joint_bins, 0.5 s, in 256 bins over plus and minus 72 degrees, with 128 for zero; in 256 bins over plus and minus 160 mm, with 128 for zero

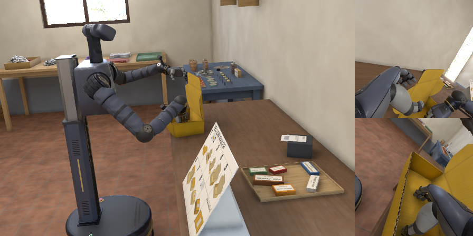R joints 42 21 -50 96 -113 76 145, 480 5 797, 1 1 -100, 5 100 1, 83, tips 15 -2 124, 21 96 125, 4 96 125, -13 97 121, -28 97 106. L joints 12 69 -5 112 123 -38 15, 506 244 1053, 5 -91 -41, -97 6 -25, 52, tips 15 -14 125, 21 -80 126, 4 -81 126, -13 -81 122, -27 -83 109. Torso joints 632. Base. Camera 386 -2010 1517, 4 95 -31, 100 -6 -6

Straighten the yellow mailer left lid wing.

128 128 128 128 128 128 128 222 128 128 128 128 128 128 128 128 128 128 128 128 128 128 128 158 136 92 134 96 156 193 137 128 128 128 128 128 128 128 128 128 128 128 128 128 128 128 128 128 128 128
